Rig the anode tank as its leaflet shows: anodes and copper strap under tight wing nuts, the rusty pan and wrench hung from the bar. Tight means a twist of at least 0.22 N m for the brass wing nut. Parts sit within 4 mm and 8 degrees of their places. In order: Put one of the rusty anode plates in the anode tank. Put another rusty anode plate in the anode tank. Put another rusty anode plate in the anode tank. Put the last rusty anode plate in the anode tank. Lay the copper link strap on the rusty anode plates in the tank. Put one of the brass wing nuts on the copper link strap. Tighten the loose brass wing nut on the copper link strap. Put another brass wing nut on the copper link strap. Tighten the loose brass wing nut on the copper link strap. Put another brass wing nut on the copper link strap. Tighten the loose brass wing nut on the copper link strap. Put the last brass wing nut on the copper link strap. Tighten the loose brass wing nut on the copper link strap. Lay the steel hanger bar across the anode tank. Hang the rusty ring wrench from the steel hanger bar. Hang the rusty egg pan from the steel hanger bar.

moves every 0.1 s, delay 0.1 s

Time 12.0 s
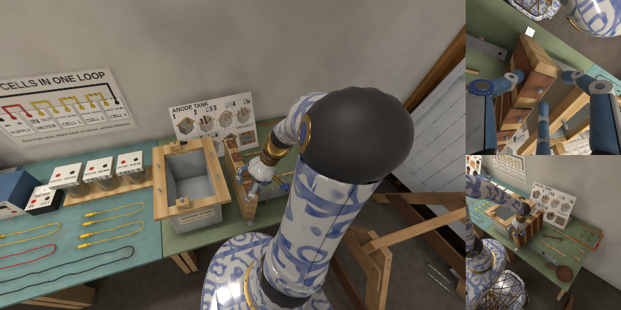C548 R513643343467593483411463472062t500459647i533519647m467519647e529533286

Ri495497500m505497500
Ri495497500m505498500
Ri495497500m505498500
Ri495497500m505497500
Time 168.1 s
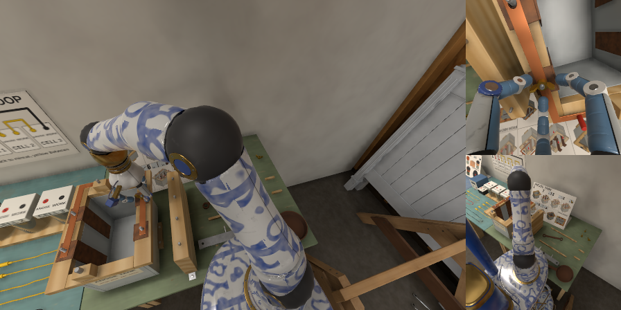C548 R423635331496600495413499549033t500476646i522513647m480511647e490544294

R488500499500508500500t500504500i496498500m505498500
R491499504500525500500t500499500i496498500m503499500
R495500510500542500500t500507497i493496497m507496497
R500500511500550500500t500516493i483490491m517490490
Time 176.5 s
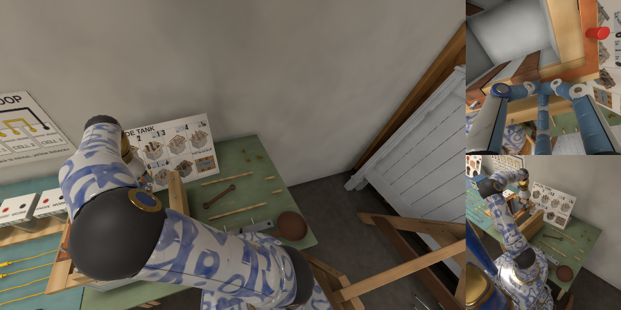C548 R425635336495600504558499582000t500490642i505500639m494503641e469555271

R504500500500509500500t500507497i490497495m511494494
Rt500496503i509507505m493505504
Rt500494504
R503500500500503499500t500494504i509508505
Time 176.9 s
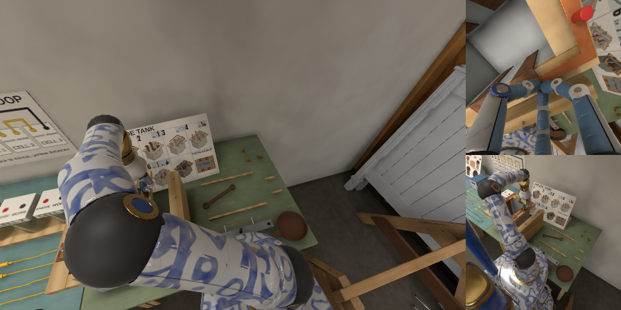C548 R426635335496600505569499572006t500486645i508503643m492505644e468556269

R505500499500521499500t500496502
R508501497500540500500m498501501
R510501496500550500500
R509500495500548500500t500502500e493508485
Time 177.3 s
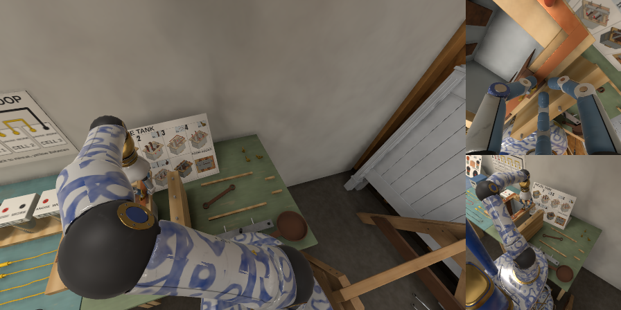C548 R428635334499600506595499531021t500478649i515508646m486509646e467557266

R506500497500531500500t500504499
Rt500507498
Rt500509497
Rt500511496
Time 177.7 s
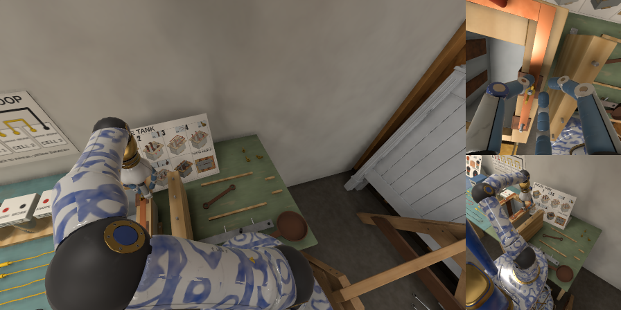C548 R429635332500600506600500503023t500476649i515508646m486509647e465559263

R503500499500503499500t500512496
R505500496500521499500t500512495
R508500493500540499500t500513495
R508500491500549500500t500514494e492513483
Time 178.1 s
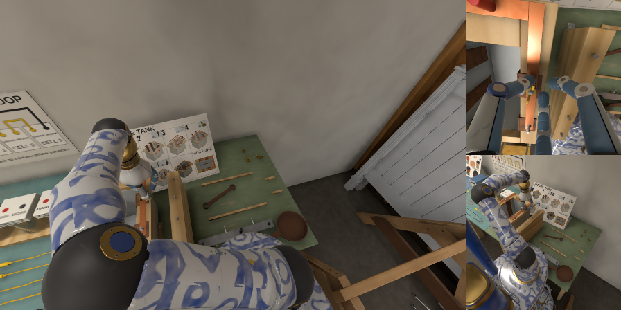C548 R429635331502600506596500474022t500477649i515508646m486509647e465560260

R507500490500548500500t500516494
R506500492499531499500t500517493
Rt500519492
R505499497499502499500t500521491
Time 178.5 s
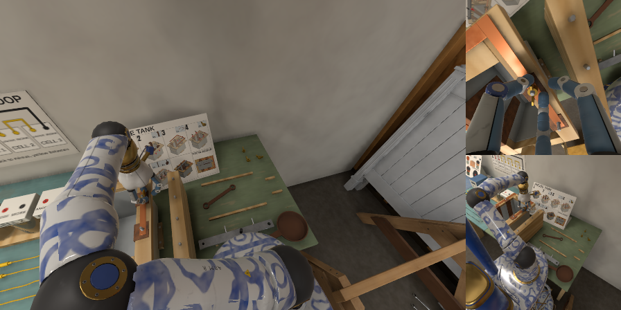C548 R429635329504600504574500433023t500475649i515508646m486509647e462564256

Rt500522490
Rt500517492
Rt500497502
Rt500489506
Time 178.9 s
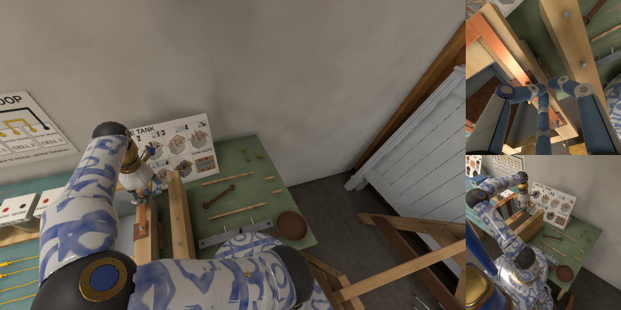C548 R430635328505600504574499433009t500496640i515508646m486509647e462564256

Rt500487506
R500501500
R499501501t500493502
Rt500493503
Rt500492503
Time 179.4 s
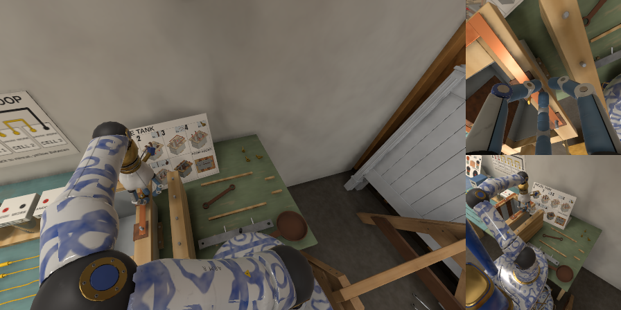C548 R430635328505600504574499433015t500488644i515508646m486509647e462564256

Rt500491504
R499500500500506500500t500490504
R498500498500517500500t500489504
R498500496500525500500t500489504
R498501496500528500500t500490504
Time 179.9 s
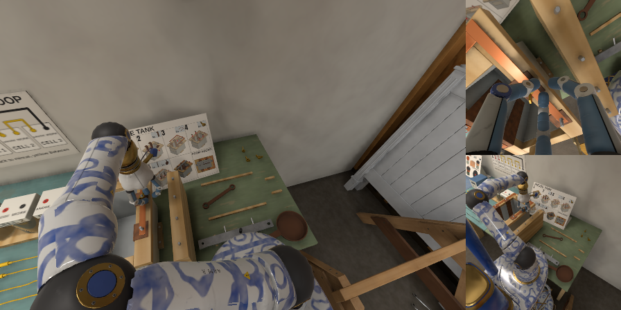C548 R429634327505600503563499422017t500485646i515508646m486509647e461565255

R498501497500522500500t500491503
R498501499500511500500t500494502
Rt500496501
R499500501t500497501
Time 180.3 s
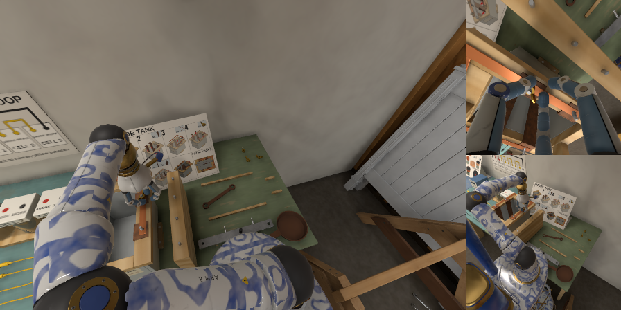C548 R429635326505600502541500409021t500479648i515508646m486509647e460567252

Rt500498500
Rt500493500i505503500m495503500
R498501501500499500500t500486499i510506500m490505500
R495501503500494500500t500483499i510506500m489506500
R490501505500487500500t500484499
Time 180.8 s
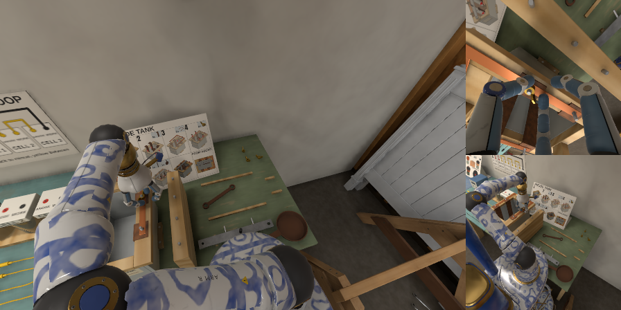C548 R428635327506600502544499410037t500472646i522513646m478513647e460568253

R486501506500473500500i504502500e498499510
R486502505500456500500t500497500e501495513
R491501504500445500500t500506500e506489513
R496500502500442500500t500509500e510485511
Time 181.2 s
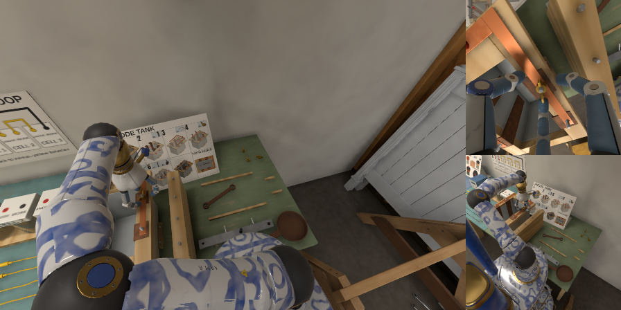C548 R424635328505600504580499439050t500461646i526515646m474515646e460567257

R499500501500442501500e512483509
R501500500500442501500
R501499500500441500500
R500499500501441500500
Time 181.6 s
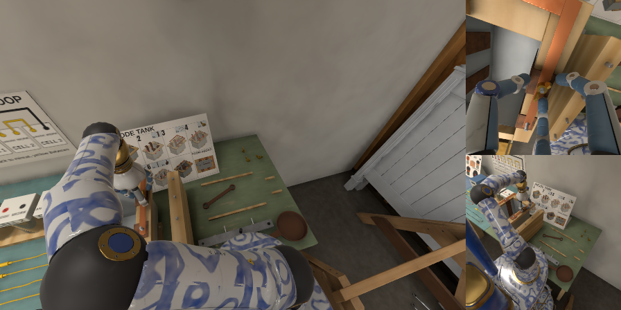C548 R426635329499600506595499532044t500470646i526515646m474515646e466558263

R500499501500442500500e513486510
R501499500500442500500
R500499500500442500500
R501499500500442500500e512489512
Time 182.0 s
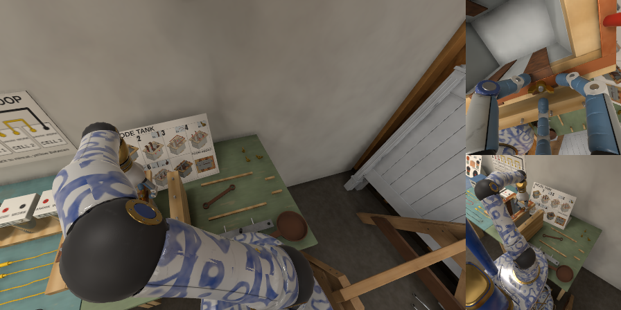C548 R427635330495600503538499592044t500470646i526515646m474515646e472552268

R500499500500441500500
R500499500500441500500
R500498500500442500500e510493512
R500498500500442500500
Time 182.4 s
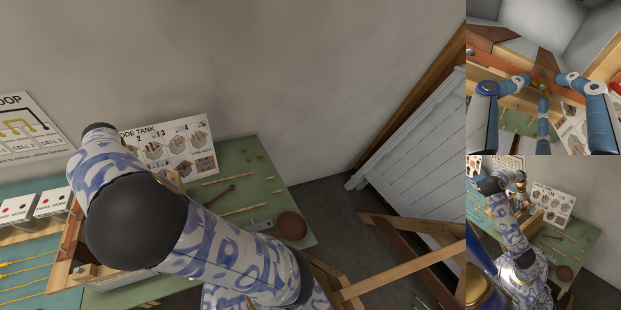C548 R426635332494600499454499589044t500470646i526515646m474515646e476548273

R500499500500455500500
R500500500499478500500
R500500500499494500500
hold
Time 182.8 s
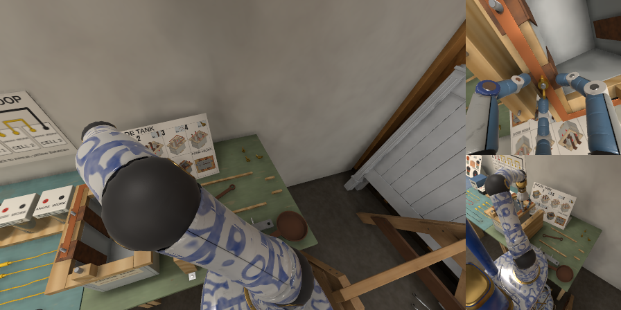C548 R425635332495600496422499563044t500470646i526515646m474515646e479547276

hold
R500499500500482500500
R500500500500462500500
R500500500500454500500e505497506
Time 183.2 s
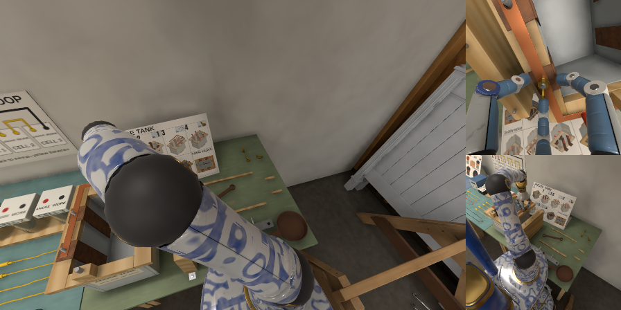C548 R424635332497600495408499540044t500470646i526515646m474515646e480546278

R500500500500454500500
R500500500500454500500
R501500501500453500500
R501500500500453500500
